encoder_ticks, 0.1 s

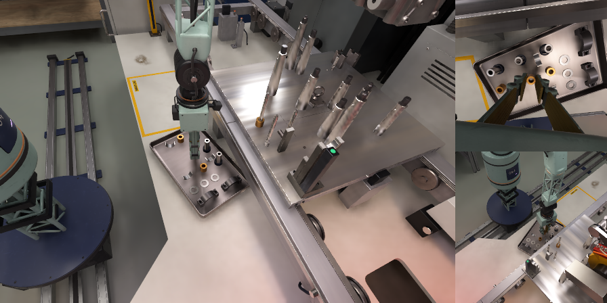R joints 11 61 122 1 -4 3, 626 -113 53, 0 0 -100, -26 -97 0, 25. Torso joints 161. Base. Camera 473 -614 727, 31 53 -79, 91 -39 9
2170,2744,3441,2064,2007,2080,25,161,0,0,2048

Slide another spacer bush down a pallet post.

2171,2708,3452,2076,2033,2067,19,161,0,0,2048
